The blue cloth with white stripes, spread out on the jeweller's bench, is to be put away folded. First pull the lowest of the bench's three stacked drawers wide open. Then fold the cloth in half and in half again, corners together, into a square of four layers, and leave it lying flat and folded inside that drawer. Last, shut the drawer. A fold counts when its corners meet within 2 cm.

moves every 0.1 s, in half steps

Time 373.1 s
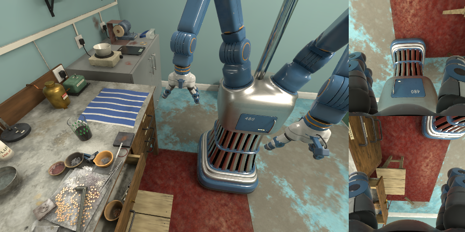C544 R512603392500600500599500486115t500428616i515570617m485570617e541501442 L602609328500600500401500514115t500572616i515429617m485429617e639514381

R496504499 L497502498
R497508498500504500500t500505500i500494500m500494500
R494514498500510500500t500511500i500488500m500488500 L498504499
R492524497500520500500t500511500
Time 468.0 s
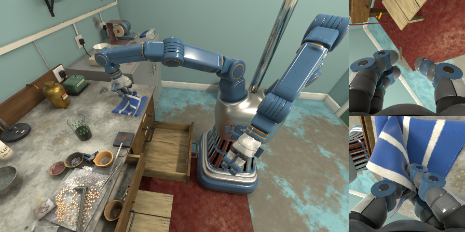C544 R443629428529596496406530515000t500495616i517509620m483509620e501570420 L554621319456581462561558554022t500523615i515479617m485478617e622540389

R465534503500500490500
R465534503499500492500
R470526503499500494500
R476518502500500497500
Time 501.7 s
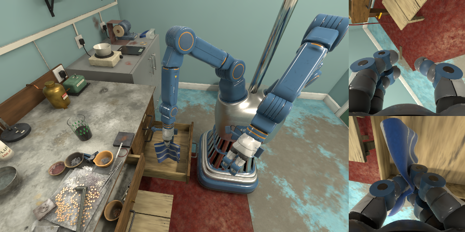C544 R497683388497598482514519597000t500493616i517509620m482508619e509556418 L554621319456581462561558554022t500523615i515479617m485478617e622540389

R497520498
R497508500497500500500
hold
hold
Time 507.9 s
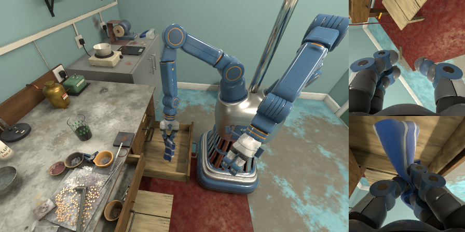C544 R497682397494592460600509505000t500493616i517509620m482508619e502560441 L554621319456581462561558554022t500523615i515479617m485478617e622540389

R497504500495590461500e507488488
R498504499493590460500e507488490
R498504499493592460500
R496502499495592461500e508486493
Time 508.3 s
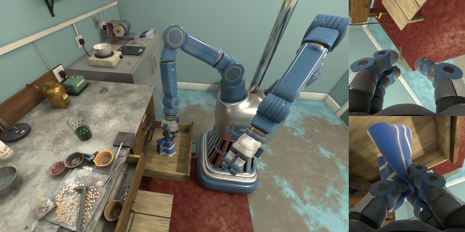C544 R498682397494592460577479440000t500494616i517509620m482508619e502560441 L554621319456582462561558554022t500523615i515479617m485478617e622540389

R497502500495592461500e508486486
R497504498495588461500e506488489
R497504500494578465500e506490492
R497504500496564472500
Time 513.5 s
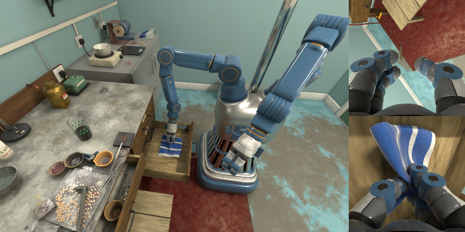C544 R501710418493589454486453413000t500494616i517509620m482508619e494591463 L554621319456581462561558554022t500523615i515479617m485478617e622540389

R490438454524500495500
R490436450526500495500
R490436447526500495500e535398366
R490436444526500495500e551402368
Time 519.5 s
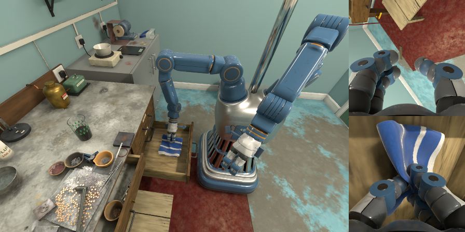C544 R501714422492588452487452413000t500494616i517509620m482508619e492593452 L554621319456581462561558554022t500523615i515479617m485478617e622540389

R492446458510500497500
R491442453512500497500
R492438448515500497500
R490436447517500498500
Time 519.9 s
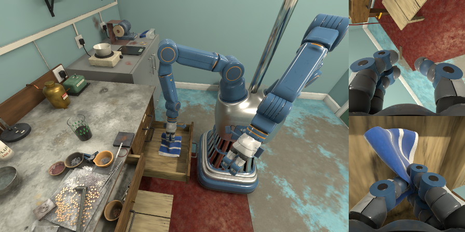C544 R500700411494592462486461409000t500494616i517509620m482508619e495577441 L554621319456581462561558554022t500523615i515479617m485478617e622540389

R489436446517500498500
R488438443515500497500
R488444440514500495500
R489454439512500497500
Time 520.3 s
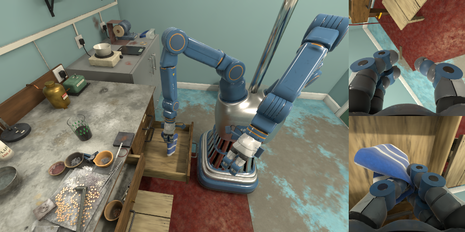C544 R498686399496596472485472405000t500494616i517509620m482507619e502561430 L554621319456581462561558554022t500523615i515479617m485478617e622540389

R487470437508500499500
R488484440506500499500
R488494456506500499500
R492500471503496500500
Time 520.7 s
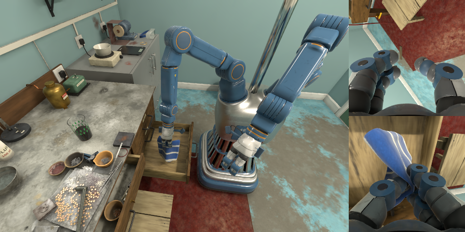C544 R496682388496597477485476404000t500494616i517509620m482507619e507557422 L554621319456581462561558554022t500523615i515479617m485478617e622540389

R495502486502482504500
R495504496501466508500
R497504498500446513500
R497504498502430517500
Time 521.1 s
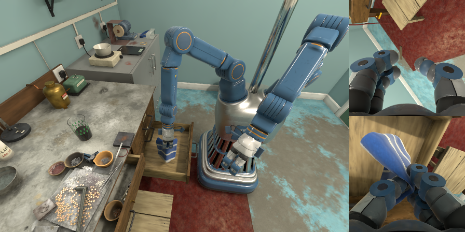C544 R496682386496597476519478404000t500494616i517509620m482507619e507557421 L554621319456581462561558554022t500523615i515479617m485478617e622540389

R497504500503418520500
R496502499504408521500
R496502499506404522500
R494502498505404524500
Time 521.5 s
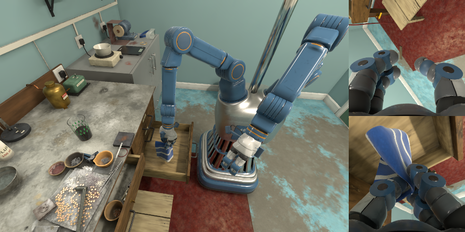C544 R496682386496597477573487433000t500494616i517509620m481507619e507557421 L554621319456581462561558554022t500523615i515479617m485478617e622540389

R494502498503404522500
R491500498505404524500
R491500498505404524500
R494500495503404522500e528482461
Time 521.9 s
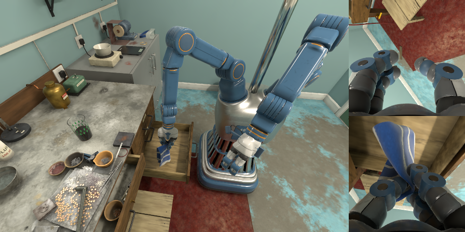C544 R496682386496597476599507511000t500494616i518509620m481507619e509557417 L554621319456581462561558554022t500523615i515479617m485478617e622540389

R492500497506404522500e528484461
R492500497506404522500e523486470
R494502498503406522500e520488477
R494502498503408522500
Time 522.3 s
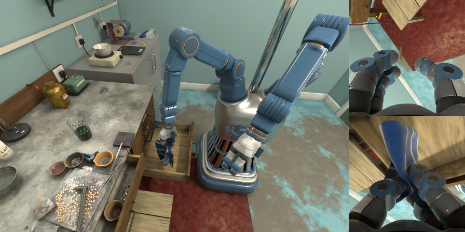C544 R496682387496597476563521575000t500494616i518509620m481507619e512556410 L554621319456582462561558554022t500523615i515479617m485478617e622540389

R494500498504418521500
R495500496503432515500
R495502496503450512500
R494502498501466508500
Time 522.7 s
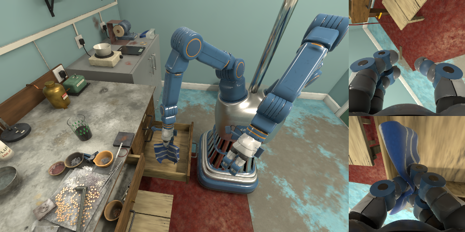C544 R496682386496597477520524595000t500494616i518509620m481507619e514556407 L554621319456581462561558554022t500523615i515479617m485478617e622540389

R494502498500482503500
hold
hold
hold
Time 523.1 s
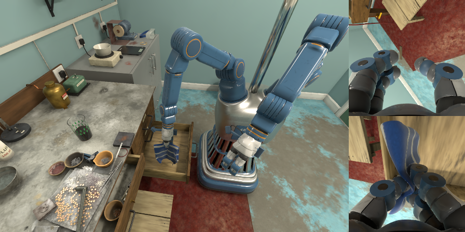C544 R496682386496597476515524596000t500494616i518509620m481507619e514556407 L554621319456581462561558554022t500523615i515479617m485478617e622540389

hold
hold
R495500496
hold
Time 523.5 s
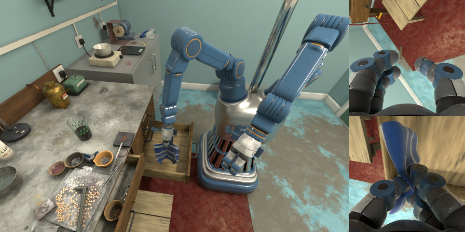C544 R496682386496597476515524596000t500494616i518509620m481507619e514556407 L554621319456581462561558554022t500523615i515479617m485478617e622540389

hold
hold
hold
hold
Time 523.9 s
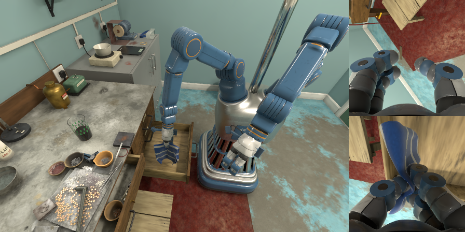C544 R496682386496597476515524596000t500494616i518509620m481507619e514556407 L554621319456581462561558554022t500523615i515479617m485478617e622540389

hold
hold
hold
hold
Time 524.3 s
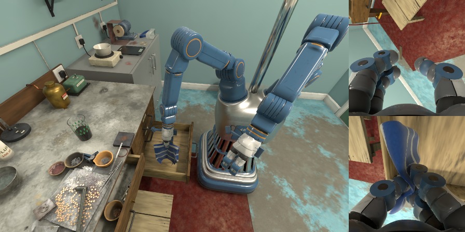C544 R496682386496597476515524596000t500494616i518509620m481507619e514556407 L554621319456581462561558554022t500523615i515479617m485478617e622540389

hold
hold
hold
hold
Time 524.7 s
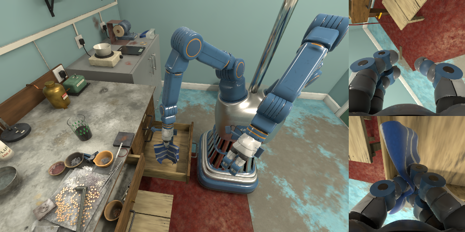C544 R496682386496597476515524596000t500494616i518509620m481507619e514556407 L554621319456581462561558554022t500523615i515479617m485478617e622540389

hold
hold
hold
hold
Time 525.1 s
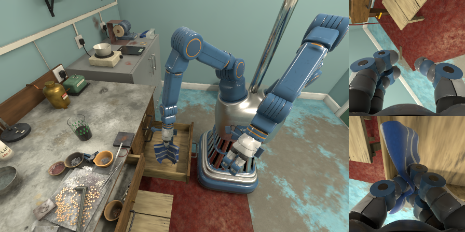C544 R496682386496597476515524596000t500494616i518509620m481507619e514556407 L554621319456581462561558554022t500523615i515479617m485478617e622540389

hold
hold
hold
hold
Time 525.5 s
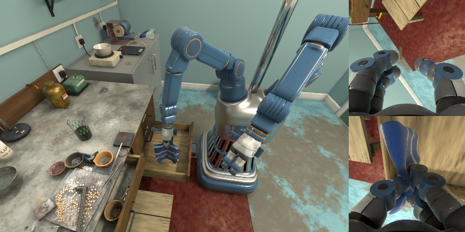C544 R496682386496597476515524596000t500494616i518509620m481507619e514556407 L554621319456581462561558554022t500523615i515479617m485478617e622540389

hold
hold
hold
hold
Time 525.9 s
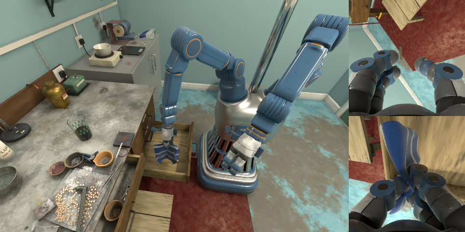C544 R496682386496597476515524596000t500494616i518509620m481507619e514556407 L554621319456581462561558554022t500523615i515479617m485478617e622540389

hold
hold
hold
hold
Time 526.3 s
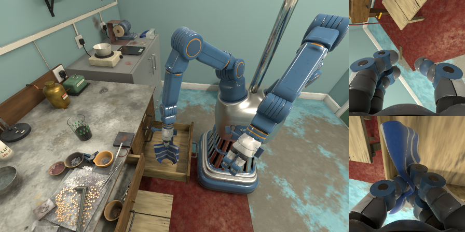C544 R496682386496597476515524596000t500494616i518509620m481507619e514556407 L554621319456581462561558554022t500523615i515479617m485478617e622540389

hold
hold
R495512496
R496524499
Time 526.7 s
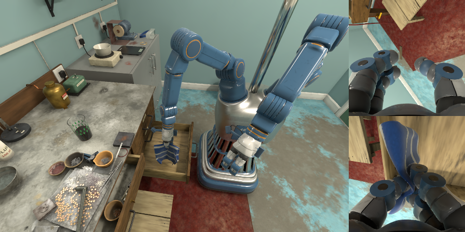C544 R496683386496597476515524596000t500494616i518509620m481507619e514557407 L554621319456581462561558554022t500523615i515479617m485478617e622540389

R496536505
R497544513
R500542523
R502536534
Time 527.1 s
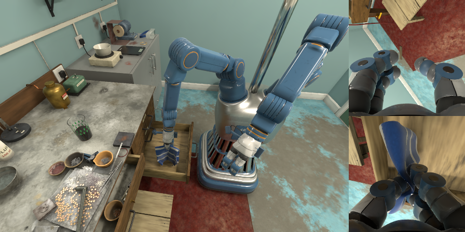C544 R497691390496597476515524596000t500494616i518509620m481507619e512564402 L554621319456581462561558554022t500523615i515479617m485478617e622540389

R501534541
R503536542497500500500
R504538544489500501500
R503538542486500502500
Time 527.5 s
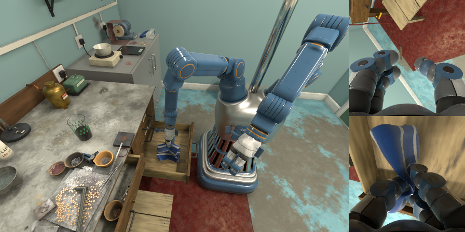C544 R498699401495596471515529595000t500494616i518509620m481507619e509573400 L554621319456581462561558554022t500523615i515479617m485478617e622540389

R503538542485500503500
R504538541482500504500
R505542539480500503500
R504542538479500501500
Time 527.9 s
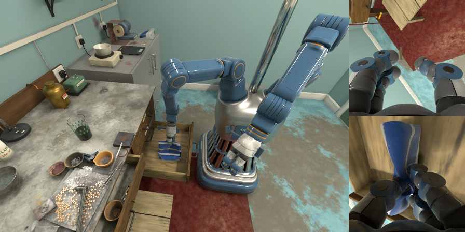C544 R499708410493591458514542590000t500494616i518509620m481507619e503586404 L554621319456581462561558554022t500523615i515479617m485478617e622540389

R503540535478500503500
R504538534478500503500
R504536531480500503500
R503534530483500502500
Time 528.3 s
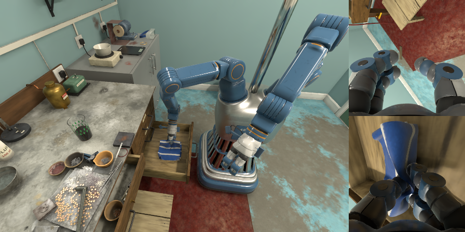C544 R501715417491583444513556582000t500494616i518509620m481507619e497600414 L554621319456581462561558554022t500523615i515479617m485478617e622540389

R502528527486500502500
R502524524488500503500
R501518518492500501500
R502514514494500501500t500509495
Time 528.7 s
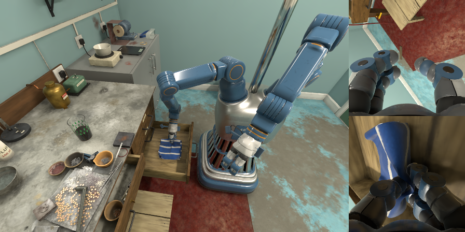C544 R501719422490578438512563577000t500494616i518509620m481507619e495609422 L554621319456581462561558554022t500523615i515479617m485478617e622540389

hold
hold
hold
hold
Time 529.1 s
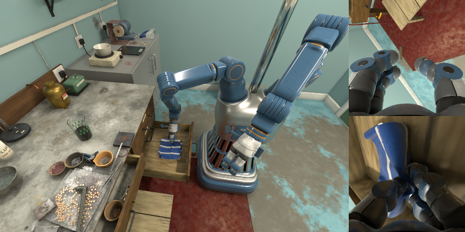C544 R501720423490577437511564576000t500495616i518509620m481507619e495610423 L554621319456581462561558554022t500523615i515479617m485478617e622540389

Ri497492496
R499504502
hold
hold
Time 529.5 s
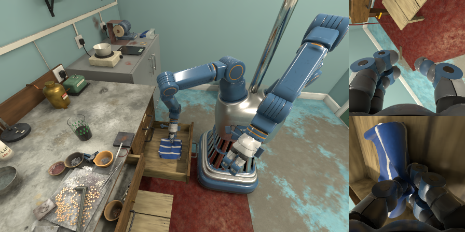C544 R501720423490577437511564576000t500495616i518509620m481507619e495611423 L554621319456581462561558554022t500523615i515479617m485478617e622540389

hold
hold
hold
hold
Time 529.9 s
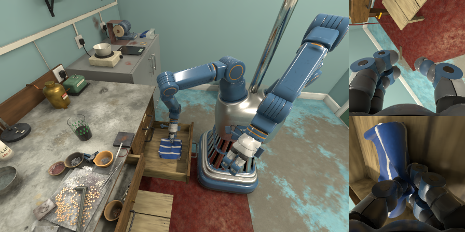C544 R501720423490577437511564576000t500495616i518509620m481507619e495611423 L554621319456581462561558554022t500523615i515479617m485478617e622540389

Rt500504497i497495498m504497499
Rt500491501i497505500m504507501
Rt500480500i497512498m504516500
Rt500479500i497518497m504518499
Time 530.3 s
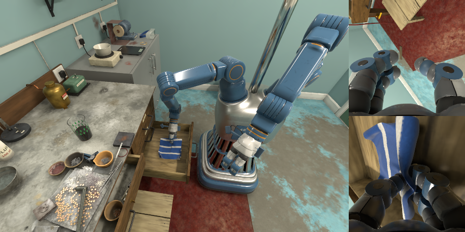C544 R501720423490577437511564576004t500486617i516512619m483512619e495611423 L554621319456581462561558554022t500523615i515479617m485478617e622540389

Rt500481500i499518498m502519499
Rt500489499i500513499
Rt500495499i500507500m500507499
hold
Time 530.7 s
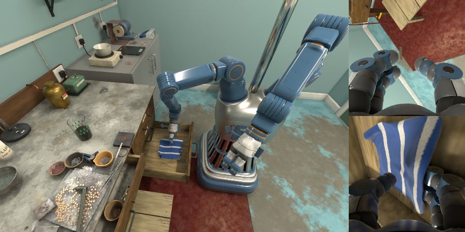C544 R501720423490577437511564576031t500472616i515526617m485526618e495611423 L554621319456581462561558554022t500523615i515479617m485478617e622540389

Ri500501500
hold
hold
R499506504507500498500
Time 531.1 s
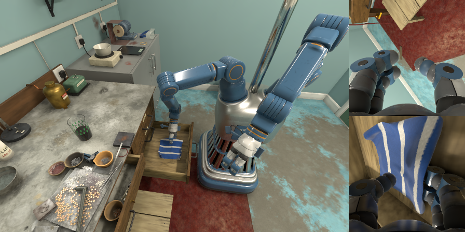C544 R502720423490578438511563577032t500472616i515527617m485527617e495611423 L554621319456581462561558554022t500523615i515479617m485478617e622540389

R500506510514500495500
R502504514524500495500
R501506518531500496500
R501506521532500494500
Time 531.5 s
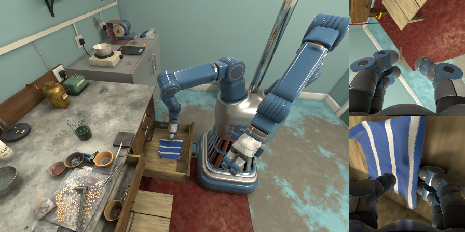C544 R502720427492588454513547587032t500472616i515527617m485527617e496606418 L554621319456581462561558554022t500523615i515479617m485478617e622540389

R501506521532500494500
R501504521532500494500
R501498518531500496500
R501484511525500497500
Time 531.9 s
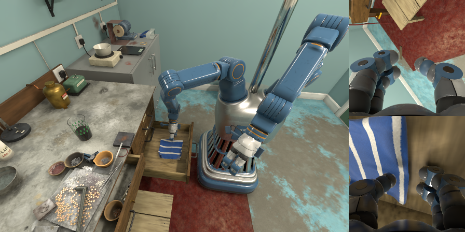C544 R503719431496597475515525596032t500472616i515527617m485527617e499601410 L554621319456581462561558554022t500523615i515479617m485478617e622540389

R498470503520500497500
R497462490512500497500
R497458480507500498500
R498456473
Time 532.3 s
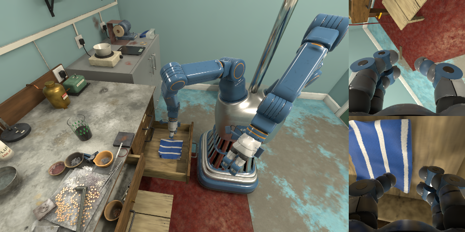C544 R503710429497599483515517597032t500472616i515527617m485527617e502590405 L554621319456581462561558554022t500523615i515479617m485478617e622540389

R498456466
R497466470
R497478480
R497492490
